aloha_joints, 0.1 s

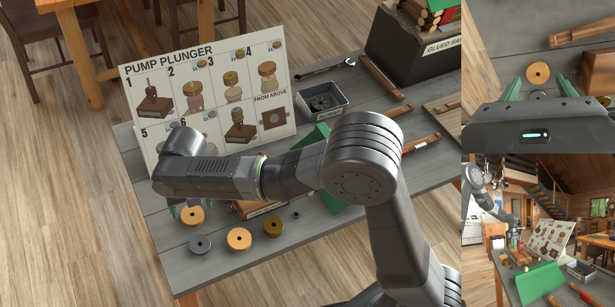R joints -38 38 76 0 66 50, 520 275 50, 0 0 -100, -22 -98 0, 73. Torso joints 355. Base. Camera 42 487 952, 50 -33 -80, -55 -83 1
[-0.659, 0.656, 1.334, 0.002, 1.155, 0.877, 0.66, 0.355, 0.000, 0.000, 0.000]

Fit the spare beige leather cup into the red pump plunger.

[-0.658, 0.666, 1.342, 0.002, 1.136, 0.876, 0.66, 0.355, 0.000, 0.000, 0.000]
